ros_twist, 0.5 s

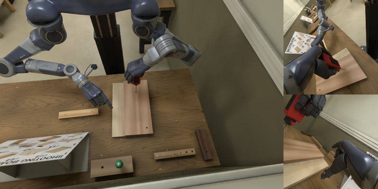R 362 -18 122, 49 42 -77, 58 50 64, 71, tips 16 -12 123, 15 105 124, 6 43 74, -10 40 66, -21 39 59. L 257 146 202, -2 0 -100, 1 100 -1, 35, tips 15 -20 124, 20 -70 125, 4 -71 125, -12 -68 121, -27 -85 110. Base. Camera 683 111 819, -45 8 -89, 12 99 2

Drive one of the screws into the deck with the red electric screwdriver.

right_twist: {linear: {x: 0.000, y: -0.001, z: 0.000}, angular: {x: 0.00, y: 0.00, z: 0.00}}
right_gripper: {position: 0.071}
right_thumb: {thumb_x: 0.000, thumb_y: 0.000, thumb_z: 0.000}
right_index: {index_x: 0.000, index_y: 0.000, index_z: 0.000}
right_middle: {middle_x: 0.000, middle_y: 0.000, middle_z: 0.000}
right_ring: {ring_x: 0.000, ring_y: 0.000, ring_z: 0.000}
right_little: {little_x: 0.000, little_y: 0.000, little_z: 0.000}
left_twist: {linear: {x: 0.001, y: 0.000, z: -0.014}, angular: {x: 0.01, y: 0.00, z: -0.01}}
left_gripper: {position: 0.020}
left_thumb: {thumb_x: 0.004, thumb_y: 0.000, thumb_z: -0.002}
left_index: {index_x: 0.001, index_y: -0.002, index_z: 0.002}
left_middle: {middle_x: 0.000, middle_y: 0.000, middle_z: 0.000}
left_ring: {ring_x: -0.002, ring_y: -0.005, ring_z: 0.001}
left_little: {little_x: 0.000, little_y: 0.000, little_z: 0.000}
cmd_vel: {linear: {x: 0.000, y: 0.000}, angular: {z: 0.000}}
